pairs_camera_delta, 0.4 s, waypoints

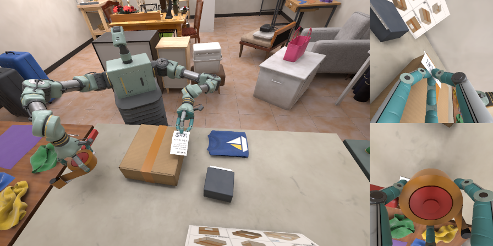R -470 176 749, 7 70 71, -29 70 -66, 100, tips 0 -59 147, 52 27 147, -51 26 147. L -14 43 778, -18 87 -46, -12 -48 -87, 0, tips 0 8 146, 5 -3 146, -5 -3 147. Base. Camera 1561, -7 -70 -71

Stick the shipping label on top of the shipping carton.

R: position x=+0 y=-1 z=-1 rotation rx=+0.1 ry=+0.0 rz=+0.0 grip=-15 thumb thumb_x=+0 thumb_y=+32 thumb_z=-4 index index_x=-32 index_y=-23 index_z=-7 middle middle_x=+32 middle_y=-25 middle_z=-7 | L: position x=-32 y=-5 z=+11 rotation rx=+0.0 ry=-0.4 rz=-0.4 grip=+9 thumb thumb_x=+0 thumb_y=-15 thumb_z=-8 index index_x=-18 index_y=+10 index_z=-13 middle middle_x=+21 middle_y=+12 middle_z=-16 | base forward=+0 left=+0 turn_left=+0.0
